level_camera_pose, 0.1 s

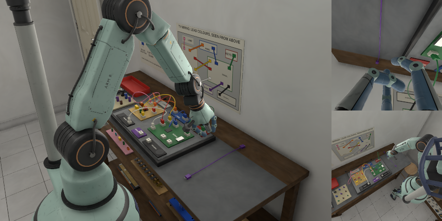R 126 638 927, 32 94 16, -25 -7 96, 31, tips 0 28 102, 18 10 146, -18 10 147. Base. Camera 758, -4 49 87, 100 8 0
R532659482532594516475493596031t500500500i500500500m500500500 B500500500

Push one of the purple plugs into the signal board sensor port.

R538661481535591523498476597031t500500499i499500500
